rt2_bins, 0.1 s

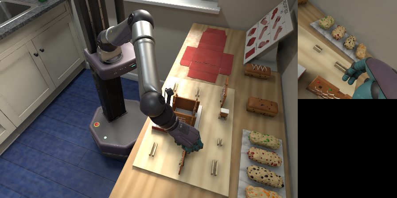R 738 -49 968, 5 3 -100, 81 59 6, 36, tips 15 21 124, 24 72 125, 7 73 125, -10 40 66, -21 39 59. Base. Camera 951 -358 1612, -55 38 -74, 58 81 -1

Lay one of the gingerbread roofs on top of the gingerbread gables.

0 128 128 128 128 128 128 158 128 128 128 128 128 128 128 128 128 128 128 128 128 128 128 128 128 128
